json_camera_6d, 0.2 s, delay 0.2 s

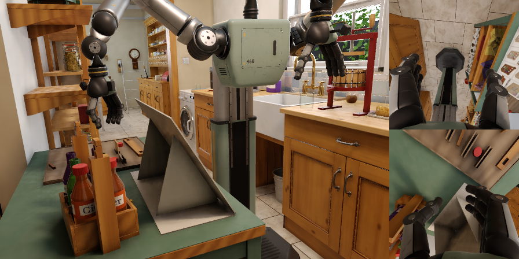R -293 -27 947, 7 96 26, 48 -27 84, 46, tips 0 -32 145, 23 31 147, 0 31 147, -23 30 147. L 374 -172 872, 5 97 23, -93 13 -35, 126, tips 0 76 145, 23 -74 147, 0 -74 147, -23 -74 147. Base. Camera 1227, -5 -97 -23
{"right": {"position": [-0.293, -0.027, 0.947], "rotation": [-0.875, -0.064, 0.479, 0.478, -0.267, 0.837], "gripper": 0.046, "thumb": [0.000, -0.032, 0.145], "index": [0.023, 0.031, 0.147], "middle": [0.000, 0.031, 0.147], "ring": [-0.023, 0.030, 0.147]}, "left": {"position": [0.374, -0.172, 0.872], "rotation": [0.371, 0.200, -0.907, -0.927, 0.130, -0.351], "gripper": 0.126, "thumb": [0.000, 0.076, 0.145], "index": [0.023, -0.074, 0.147], "middle": [0.000, -0.074, 0.147], "ring": [-0.023, -0.074, 0.147]}, "base": [0.000, 0.000, 0.000]}

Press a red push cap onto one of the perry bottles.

{"right": {"position": [-0.364, 0.004, 1.014], "rotation": [-0.978, 0.002, 0.206, 0.199, -0.255, 0.946], "gripper": 0.046, "thumb": [0.000, -0.032, 0.145], "index": [0.023, 0.031, 0.147], "middle": [0.000, 0.032, 0.147], "ring": [-0.023, 0.030, 0.147]}, "left": {"position": [0.374, -0.172, 0.871], "rotation": [0.371, 0.200, -0.907, -0.927, 0.130, -0.351], "gripper": 0.126, "thumb": [0.000, 0.076, 0.145], "index": [0.023, -0.074, 0.147], "middle": [0.000, -0.074, 0.147], "ring": [-0.023, -0.074, 0.147]}, "base": [0.000, 0.000, 0.000]}
